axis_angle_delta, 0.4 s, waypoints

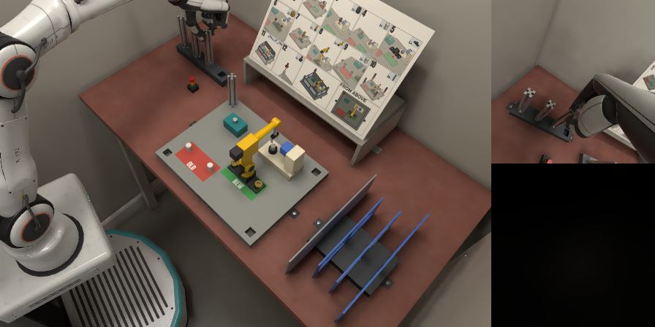R 700 298 153, 3 0 -100, 99 17 3, 3, tips 21 49 176, 22 84 178, 9 62 95, -14 58 84, -30 58 76. Base. Camera 288 -578 956, 28 45 -85, 85 -53 0

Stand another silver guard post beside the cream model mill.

position: 0.5 -5.4 3.6; rotation: 0.07 0.73 -0.68 0.7; gripper: 0.0; thumb: 0.2 1.7 -0.6; index: 0.3 -1.8 -0.6; middle: 0.0 0.1 -0.4; ring: -0.1 0.2 -0.4; little: 0.0 0.2 -0.4
base: 0.0 0.1 0.0
